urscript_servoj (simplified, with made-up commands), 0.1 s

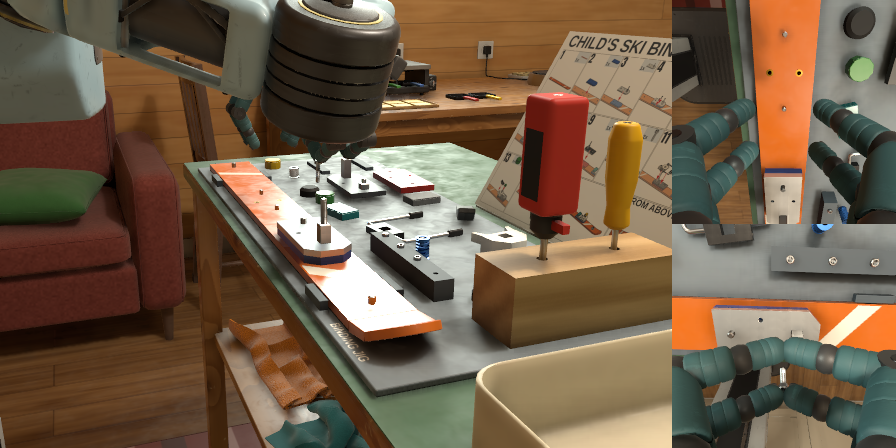R joints 67 46 -67 126 -101 106 -17, 374 -161 945, 1 -1 -100, 5 -100 1, 0, tips 19 -6 108, 19 6 108, -19 7 108, -19 -8 108. L joints 86 39 -88 125 -93 91 86, 354 59 944, 0 0 -100, 100 0 0, 40, tips 19 28 131, 19 -28 131, -19 -28 131, -19 28 131. Torso joints 681. Base. Camera 89 -955 1140, 32 90 -30, 94 -34 0
right: servoj([1.1643, 0.7942, -1.1640, 2.1950, -1.7645, 1.8434, -0.3005])
right: rq_move(255)
right: set_thumb([0.019, -0.006, 0.108])
right: set_index([0.019, 0.006, 0.108])
right: set_middle([-0.019, 0.007, 0.108])
right: set_ring([-0.019, -0.008, 0.108])
left: servoj([1.4998, 0.6752, -1.5306, 2.1772, -1.6198, 1.5803, 1.5020])
left: rq_move(163)
left: set_thumb([0.019, 0.028, 0.131])
left: set_index([0.019, -0.028, 0.131])
left: set_middle([-0.019, -0.028, 0.131])
left: set_ring([-0.019, 0.028, 0.131])
set_torso([0.681])
set_base([0.000, 0.000, 0.0000])

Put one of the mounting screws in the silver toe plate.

right: servoj([1.1536, 0.7410, -1.2774, 2.2088, -1.8196, 1.7694, -0.1773])
right: rq_move(254)
right: set_thumb([0.019, -0.004, 0.107])
right: set_index([0.019, 0.004, 0.106])
right: set_middle([-0.019, 0.003, 0.106])
right: set_ring([-0.019, -0.004, 0.106])
left: servoj([1.4997, 0.6732, -1.5311, 2.1770, -1.6206, 1.5800, 1.5039])
set_base([0.000, 0.000, 0.0002])
